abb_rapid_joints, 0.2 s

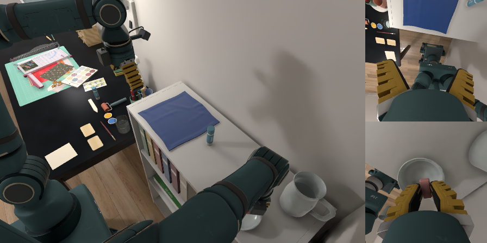R joints 1 21 -1 99 -23 62 -37, 536 -260 72, 0 0 -100, 73 -69 0, 16. L joints -16 4 5 92 -19 92 22, 433 170 292, 0 0 -100, 0 -100 0, 87. Torso joints 149. Camera 250 -358 689, 39 55 -74, 80 -60 -2
T_ROB_R: MoveAbsJ [1.0,21.3,-1.1,98.6,-22.6,61.5,-37.4], vmax, fine, tool0;
T_ROB_R: g_MoveTo 16.5;
T_ROB_L: MoveAbsJ [-16.0,3.8,5.5,91.7,-19.0,92.1,22.0], vmax, fine, tool0;
T_ROB_L: g_MoveTo 87.0;
Set_torso [148.6];

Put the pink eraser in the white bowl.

T_ROB_R: g_MoveTo 12.2;
